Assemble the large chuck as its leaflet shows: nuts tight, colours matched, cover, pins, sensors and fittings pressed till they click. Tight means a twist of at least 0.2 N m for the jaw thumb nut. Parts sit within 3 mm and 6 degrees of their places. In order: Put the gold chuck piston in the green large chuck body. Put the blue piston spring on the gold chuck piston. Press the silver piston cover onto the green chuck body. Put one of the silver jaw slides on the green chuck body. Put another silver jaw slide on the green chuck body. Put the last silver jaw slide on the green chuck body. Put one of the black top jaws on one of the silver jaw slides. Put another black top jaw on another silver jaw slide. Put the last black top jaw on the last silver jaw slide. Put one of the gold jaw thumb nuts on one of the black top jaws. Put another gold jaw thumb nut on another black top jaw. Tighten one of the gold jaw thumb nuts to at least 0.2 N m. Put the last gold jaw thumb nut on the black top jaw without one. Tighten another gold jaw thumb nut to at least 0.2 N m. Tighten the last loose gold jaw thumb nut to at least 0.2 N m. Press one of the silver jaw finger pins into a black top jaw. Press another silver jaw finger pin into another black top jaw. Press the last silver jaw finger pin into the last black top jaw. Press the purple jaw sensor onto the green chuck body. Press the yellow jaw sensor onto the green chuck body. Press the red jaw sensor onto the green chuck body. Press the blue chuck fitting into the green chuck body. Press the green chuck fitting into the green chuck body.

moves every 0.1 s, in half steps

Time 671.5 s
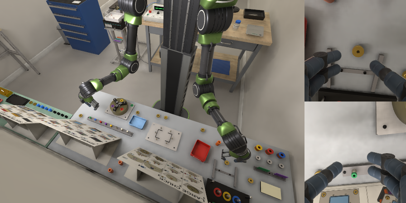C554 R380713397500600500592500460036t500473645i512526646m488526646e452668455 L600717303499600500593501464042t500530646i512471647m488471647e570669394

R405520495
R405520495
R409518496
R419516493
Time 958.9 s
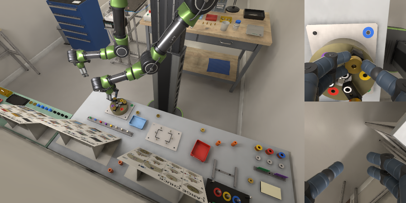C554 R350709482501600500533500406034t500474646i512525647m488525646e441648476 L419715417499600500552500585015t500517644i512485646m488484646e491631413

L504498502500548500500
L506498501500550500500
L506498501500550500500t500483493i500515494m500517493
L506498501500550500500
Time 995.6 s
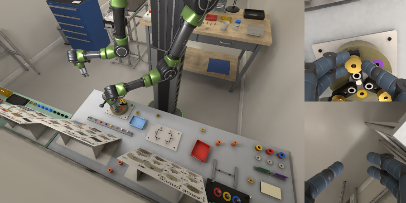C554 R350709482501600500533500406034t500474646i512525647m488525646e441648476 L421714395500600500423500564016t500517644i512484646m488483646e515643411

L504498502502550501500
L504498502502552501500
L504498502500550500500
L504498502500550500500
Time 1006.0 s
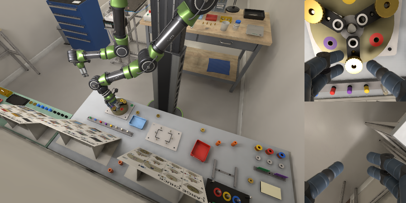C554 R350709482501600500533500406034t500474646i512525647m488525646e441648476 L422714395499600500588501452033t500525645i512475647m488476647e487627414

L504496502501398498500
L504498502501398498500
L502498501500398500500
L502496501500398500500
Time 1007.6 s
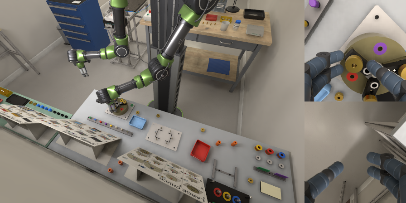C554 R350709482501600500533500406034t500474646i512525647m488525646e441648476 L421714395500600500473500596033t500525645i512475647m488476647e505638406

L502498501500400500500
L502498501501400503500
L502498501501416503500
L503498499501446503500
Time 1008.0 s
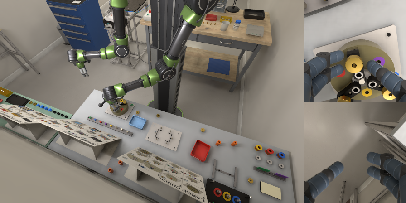C554 R350709482501600500533500406034t500474646i512525647m488525646e441648476 L421714395501600500425500567033t500525645i512475647m488476647e515642410

L502498501499476502500
hold
hold
hold
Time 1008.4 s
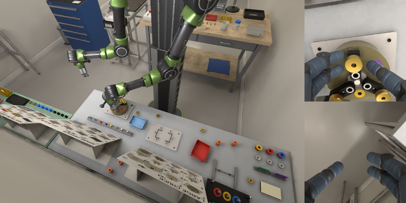C554 R350709482501600500533500406034t500474646i512525647m488525646e441648476 L421714395500600500419500558033t500525645i512475647m488476647e516643411

Lt500497500i500503500m500503500
L504500502t500497499i500503499m500503499
Lt500498500i500503500m500502500
Lt500497499i500503499m500503499
Lt500500501i500501501m500500501
Lt500497500i500502500m500503500
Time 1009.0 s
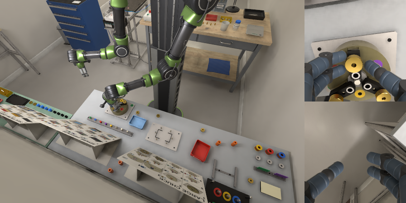C554 R350709482501600500533500406034t500474646i512525647m488525646e441648476 L421714395500600500419500558026t500522645i512479647m488479647e516643411

Lt500501501i500500501m500499501
hold
Lt500496500i500505500m500505500
hold
Lt500495500i500506500m500506500
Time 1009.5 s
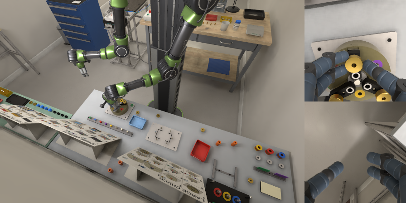C554 R350709482501600500533500406034t500474646i512525647m488525646e441648476 L421714395500600500419500558019t500519646i512482647m488482647e516643411

Lt500499500i500501500m500501500
Lt500495498i500504498m500504498
Lt500490496i500508497m500508497
Lt500487495i500511496m500510496
Lt500488495
Lm500510496
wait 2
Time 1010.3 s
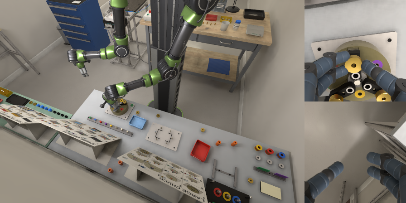C554 R350709482501600500533500406034t500474646i512525647m488525646e441648476 L421714395500600500419500558016t500517645i512483647m488483646e516643411

L504498502500516500500
L504498502500532500500
L502498501500546500500
L502498501500550500500
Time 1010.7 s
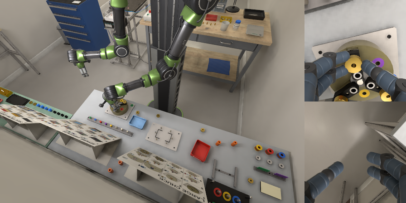C554 R350709482501600500533500406034t500474646i512525647m488525646e441648476 L421714395500600500428500569016t500517645i512483647m488484646e514642410

L502498501500550500500
L504498502500550500500
L504498502502550501500
L504498502502552501500
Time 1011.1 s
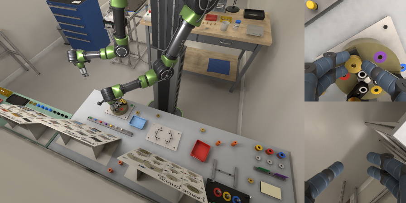C554 R350709482501600500533500406034t500474646i512525647m488525646e441648476 L421714395500600499451500587016t500517645i512483647m488483646e510640408

L504498500500552500500
L504498502500550500500
L504498502500550500500
L504498502500550500500
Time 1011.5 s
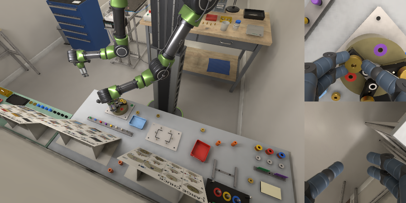C554 R350709482501600500533500406034t500474646i512525647m488525646e441648476 L421714395500600500478500598016t500517645i512483647m488484646e505638406

L504498502500552500500
L504498502500550500500
L504498502501550498500
L504498500501550498500
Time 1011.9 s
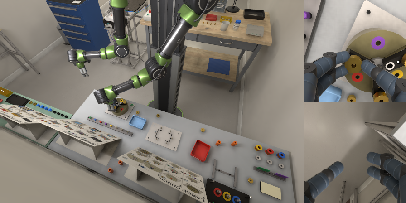C554 R350709482501600500533500406034t500474646i512525647m488525646e441648476 L421714395499600500507500600016t500517644i512483647m488483646e499634405

L504496500500552500500
L504498500500552500500
L504498502500550500500
L504498502500550500500
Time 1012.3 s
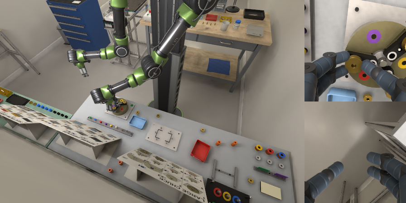C554 R350709482501600500533500406034t500474646i512525647m488525646e441648476 L421714395499600500536500593016t500517645i512483646m488484646e494631404

L504496502500550500500
L504496500500550500500
L504496500500550500500
L504498500498550499500
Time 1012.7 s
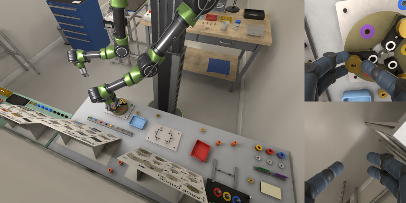C554 R350709482501600500533500406034t500474646i512525647m488525646e441648476 L421714395499600500561500579016t500517645i512484646m488484646e489627404

L504498500498552499500
L504498500498552499500
L504496500500550500500
L504498500500550500500
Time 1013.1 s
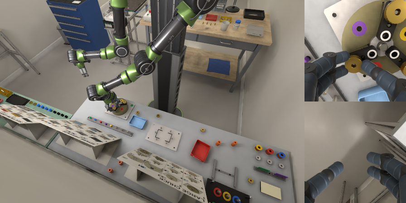C554 R350709482501600500533500406034t500474646i512525647m488525646e441648476 L422714395499600500581501558016t500517644i512483646m488484646e485624405

L504498502500550500500
L504498500500552500500
L504498500500550500500
L506498501498550499500
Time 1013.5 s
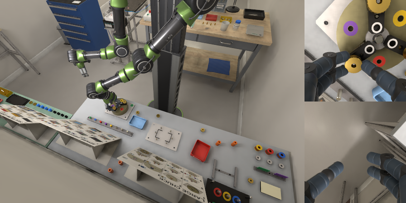C554 R350709482501600500533500406034t500474646i512525647m488525646e441648476 L422714395499600501595501532016t500517644i512484646m488484646e482622407

L504498500498550499500
L504498500498552499500
L504498500500550500500
L504498500500550500500
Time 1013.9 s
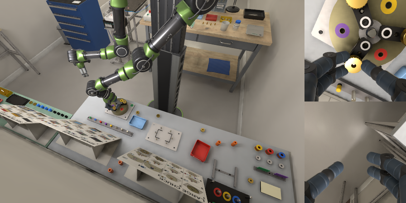C554 R350709482501600500533500406034t500474646i512525647m488525646e441648476 L422714395499600500600501503016t500517644i512483646m488484646e482622409

L504498500500550500500
L504498500498552499500
L504496502498552499500t500489496i500511496m500510497
L504496502500550500500
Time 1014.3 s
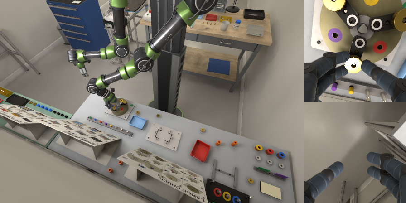C554 R350709482501600500533500406034t500474646i512525647m488525646e441648476 L422714395500600500597500474016t500517644i512484646m488483646e484624411

L504498500500550500500
L504498500499550502500
L504498500499550502500
L504498500499550502500
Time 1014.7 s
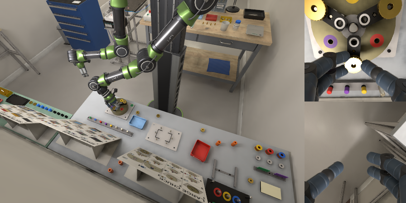C554 R350709482501600500533500406034t500474646i512525647m488525646e441648476 L422714395499600501585501448016t500517644i512484646m488483646e488628414

L503496499498552499500
L503498499498552499500
L502498501498552499500
L503498499500550500500
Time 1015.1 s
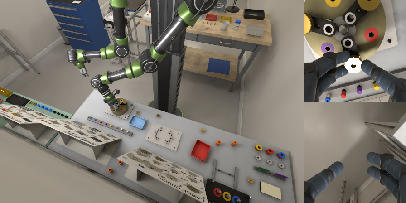C554 R350709482501600500533500406034t500474646i512525647m488525646e441648476 L422714395500600500566500425016t500517644i512484646m488483646e492631416

L503498499499550502500
L504498500499550502500
L504498500499550502500
L503498499500550500500
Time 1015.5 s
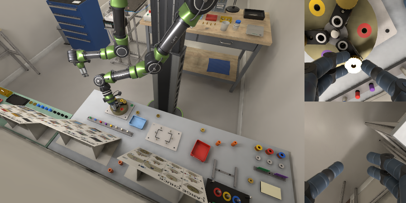C554 R350709482501600500533500406034t500474646i512525647m488525646e441648476 L422714395500600501542501409016t500517644i512484646m488483646e498635417

L503498499500550500500
L502498501500552500500
L502498501499552502500
L502498501499552502500
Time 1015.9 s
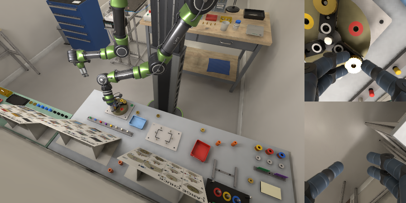C554 R350709482501600500533500406034t500474646i512525647m488525646e441648476 L422714395500600501514501401016t500517644i512484646m488483646e503638418

L504498500499550502500
L503498499499550502500
L503498499499550502500
L502498501499550502500
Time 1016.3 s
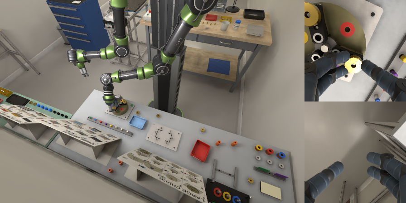C554 R350709482501600500533500406034t500474646i512525647m488525646e441648476 L422714394500600501485501401016t500517644i512484646m488483646e509641418

L502498501500550500500
L502498501500550500500
L503498499500550500500
L502498501499552502500
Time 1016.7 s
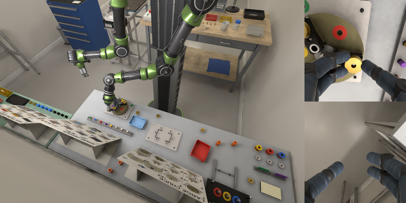C554 R350709482501600500533500406034t500474646i512525647m488525646e441648476 L421714394500600501457501410016t500517644i512484646m488483646e514643418

L504498502499552502500
L504498502499550502500
L502498501499550502500
L502498501499550502500
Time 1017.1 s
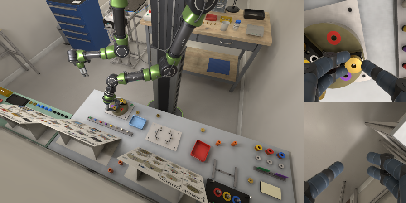C554 R350709482501600500533500406034t500474646i512525647m488525646e441648476 L421714395500600500433500426016t500517644i512484646m488483646e518644418

L502498501500550500500
L502498501500550500500
L502498501500550500500
L503498499499548502500
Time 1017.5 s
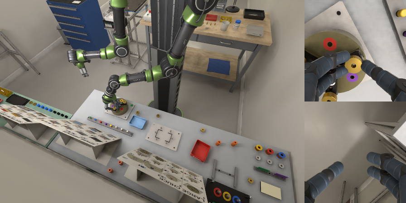C554 R350709482501600500533500406034t500474646i512525647m488525646e441648476 L421714395501600500414500448016t500517644i512484646m488483646e521645417

L502498501501536503500
hold
Lt500490497
L503498499500502500500
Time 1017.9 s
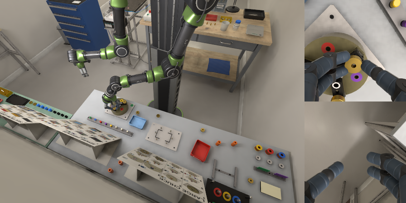C554 R350709482501600500533500406034t500474646i512525647m488525646e441648476 L421714395500600500407500462016t500517645i512484646m488484646e522645417

hold
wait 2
Lt500494498i500505498m500505498
Lt500501500i500501500m500501500
Lt500502500i500498500m500499500
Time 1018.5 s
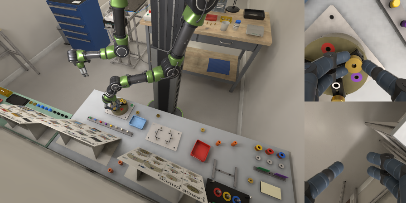C554 R350709482501600500533500406034t500474646i512525647m488525646e441648476 L421714394500600500407500462017t500518645i512484646m488483646e522645417

L502498501t500503500i500497500m500497500
Lt500503500i500496500m500496500
L502498501t500506500i500493500m500494500
Lm500494500
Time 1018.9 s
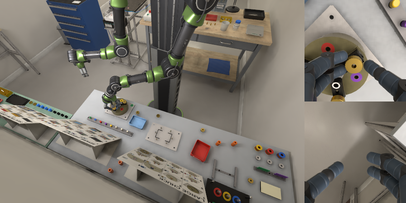C554 R350709482501600500533500406034t500474646i512525647m488525646e441648476 L421714394500600500407500462026t500522645i512479647m488479647e522645416

Lt500503500m500496500
hold
hold
L504498502500482500500
L504498500500452500500
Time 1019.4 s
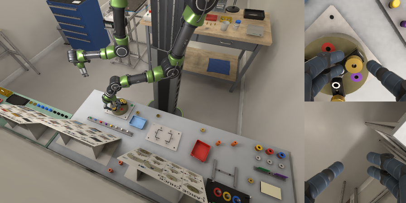C554 R350709482501600500533500406034t500474646i512525647m488525646e441648476 L421714394500600500408500461033t500525645i512476647m488475647e522645417

L504498500500422500500
L504498500500406500500
L502498501500400500500
L502498501500398500500
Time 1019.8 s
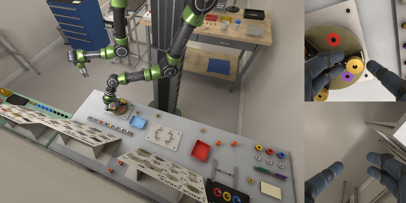C554 R350709482501600500533500406034t500474646i512525647m488525646e441648476 L422714395500600501436501423033t500525645i512475647m488475647e518644418

L502498501497398501500
L504498500498398499500
L504498500498398499500
L503498499500398500500
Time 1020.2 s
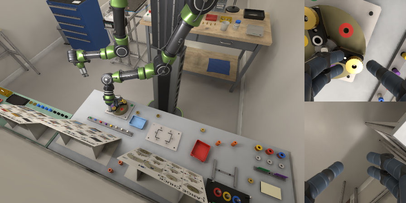C554 R350709482501600500533500406034t500474646i512525647m488525646e441648476 L422714395500600501490501401033t500525645i512475647m488475647e508641418

L504498502500398500500
L504498502500398500500
L504498502499398497500
L504496502499398497500
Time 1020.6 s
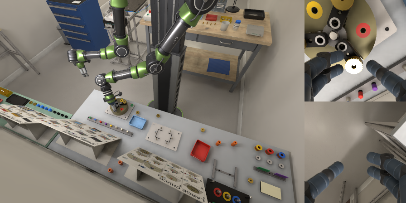C554 R350709482501600500533500406034t500474646i512525647m488525646e441648476 L422714395499600501547501412033t500525645i512475647m488475647e497635417

L504496502501398498500
L504496502500398500500
L504498502500398500500
L504498502501398498500
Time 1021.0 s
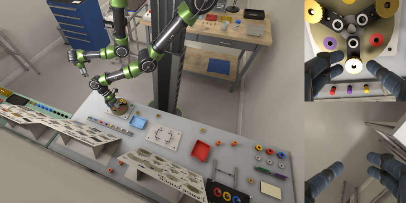C554 R350709482501600500533500406034t500474646i512525647m488525646e441648476 L422714395499600500588501452033t500525645i512475647m488475647e487628414

L504496502501400498500
L504496502501400498500
L504496502500398500500
L504496502502398501500
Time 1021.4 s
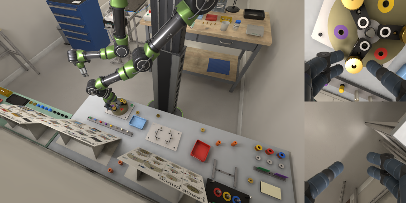C554 R350709482501600500533500406034t500474646i512525647m488525646e441648476 L422714395499600499600501509033t500525645i512475647m488475647e482622409

L504498502502398501500
L502498501502398501500
L504498502503398499500
L503498499503398499500
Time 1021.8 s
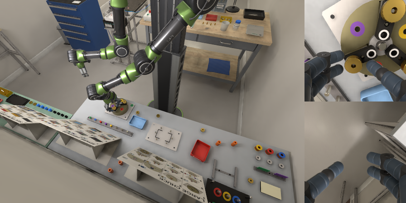C554 R350709482501600500533500406034t500474646i512525647m488525646e441648476 L421714395499600499578501563033t500525645i512475647m488475647e485624405

L502498501502398501500
L502498501500398500500
L504498502500400500500
L503498499502400501500
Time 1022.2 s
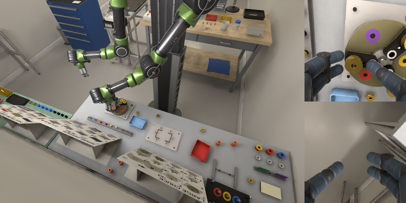C554 R350709482501600500533500406034t500474646i512525647m488525646e441648476 L421714395500600499531501595033t500525645i512475647m488475647e494631404

L503498499502398501500
L502498501502398501500
L502498501500398500500
L502500501499398502500
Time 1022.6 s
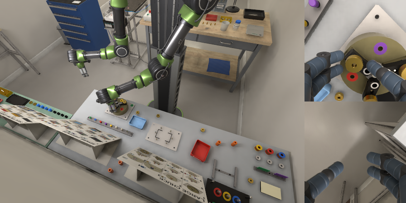C554 R350709482501600500533500406034t500474646i512525647m488525646e441648476 L421714395501600500473500596033t500525645i512475647m488475647e505638406

L502498501499398502500
L503498499501398503500
L503498499501416503500
L502498501501448503500
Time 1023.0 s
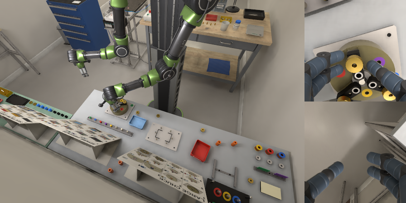C554 R350709482501600500533500406034t500474646i512525647m488525646e441648476 L421714395501600500425500566033t500525645i512475647m488475647e515643410

L502498501
hold
hold
hold
Lt500497500i500503500m500503500
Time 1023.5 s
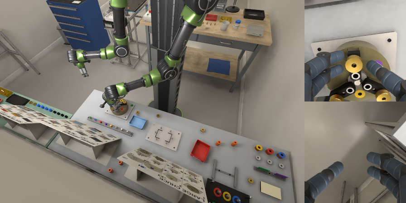C554 R350709482501600500533500406034t500474646i512525647m488525646e441648476 L421714395500600500419500558033t500525645i512475647m488475647e516643411

L504500502t500497499i500503499m500503499
Lt500498500i500503500m500503500
Lt500497499i500503499m500503499
Lt500500501i500500501m500501501
Lt500497500i500502500m500503500
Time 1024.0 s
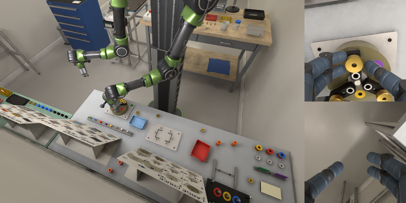C554 R350709482501600500533500406034t500474646i512525647m488525646e441648476 L421714395500600500419500559025t500522645i512479647m488479647e517643411

Lt500501501i500499501m500500501
Lm500499500
Li500499500
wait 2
Lt500495500i500505500m500505500
hold
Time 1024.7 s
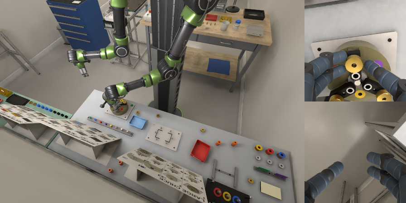C554 R350709482501600500533500406034t500474646i512525647m488525646e441648476 L421714395500600500419500559023t500520646i512480647m488480647e517643411

Lt500495500i500505500m500505500
Lt500499500i500505500m500505500
Lt500497499i500502499m500502499
Lt500492497i500506498m500506498
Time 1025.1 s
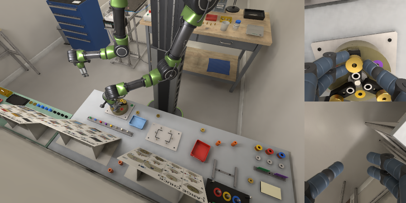C554 R350709482501600500533500406034t500474646i512525647m488525646e441648476 L421714395500600500419500559019t500519646i512483647m488483647e517643411

Lt500487494i500509496m500509496
Lt500486494
Lt500487495i500510496m500510496
Lt500488496
hold
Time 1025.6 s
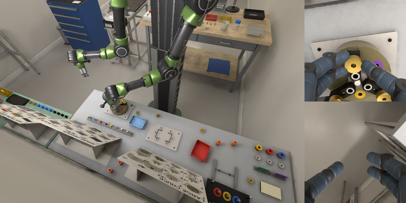C554 R350709482501600500533500406034t500474646i512525647m488525646e441648476 L421714395500600500419500559016t500517645i512483646m488483646e517643411

hold
L502498501500516500500
L502498501500532500500
L502498501500544500500
L504498502500550500500
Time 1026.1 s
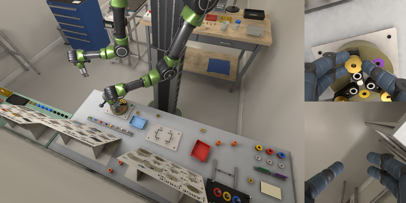C554 R350709482501600500533500406034t500474646i512525647m488525646e441648476 L421714395500600500428500569016t500517645i512483646m488483646e514642410

L504498502500550500500
L504498502500552500500
L504498502500550500500
L504496502500550500500
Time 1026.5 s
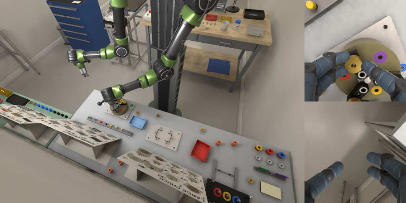C554 R350709482501600500533500406034t500474646i512525647m488525646e441648476 L421714395500600500451500587016t500517645i512483646m488483646e510640408

L504496502500550500500
L504498502500552500500
L504498502500552500500
L504496502500552500500
